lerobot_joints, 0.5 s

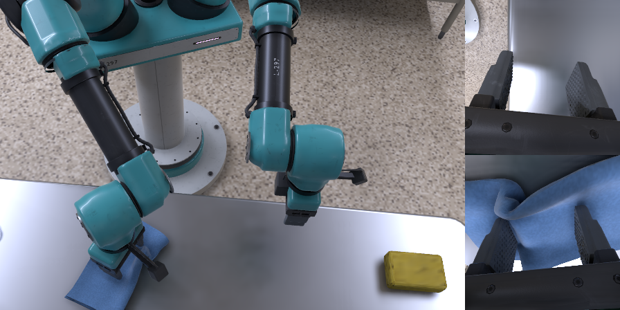R joints -3 52 71 -23 60 -27, 764 -272 921, 0 0 -100, 67 -75 0, 63. L joints -19 63 46 -19 78 -91, 805 61 993, 0 0 -100, 91 -42 0, 59. Camera 1102 -242 1795, -46 24 -85, 37 93 7
{"right_j1.pos": -3.1, "right_j2.pos": 51.7, "right_j3.pos": 71.0, "right_j4.pos": -22.9, "right_j5.pos": 60.3, "right_j6.pos": -26.7, "right_grip.pos": 67, "left_j1.pos": -18.9, "left_j2.pos": 63.5, "left_j3.pos": 45.7, "left_j4.pos": -19.2, "left_j5.pos": 78.2, "left_j6.pos": -91.0, "left_grip.pos": 62}

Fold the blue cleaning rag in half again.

{"right_j1.pos": -3.0, "right_j2.pos": 51.8, "right_j3.pos": 71.3, "right_j4.pos": -23.2, "right_j5.pos": 60.1, "right_j6.pos": -26.8, "right_grip.pos": 77, "left_j1.pos": -18.9, "left_j2.pos": 63.5, "left_j3.pos": 45.7, "left_j4.pos": -19.2, "left_j5.pos": 78.2, "left_j6.pos": -91.0, "left_grip.pos": 62}
